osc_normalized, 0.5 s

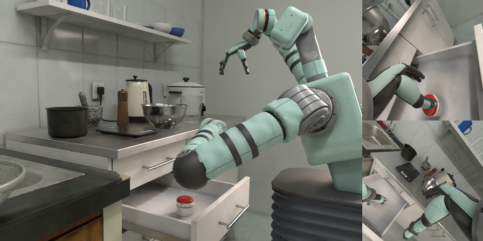R 403 -42 1108, 0 0 -100, 100 0 0, 81, tips 13 -10 103, 18 89 104, 3 89 105. L 470 66 735, 0 1 -100, -77 64 0, 56, tips 13 -6 105, 17 -74 105, 3 -75 106. Camera 16 1022 1056, 49 -86 -12, -87 -50 2

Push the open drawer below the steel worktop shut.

[0.000, 0.000, 0.000, 0.000, 0.000, 0.000, -1.00, 0.000, 0.000, 0.000, 0.000, 0.000, 0.000, 0.000, 0.000, 0.000, -0.565, -0.478, -0.019, -0.004, -0.012, -0.406, 0.56, 0.000, -0.102, 0.001, 0.000, 0.114, 0.000, 0.000, 0.118, 0.001]
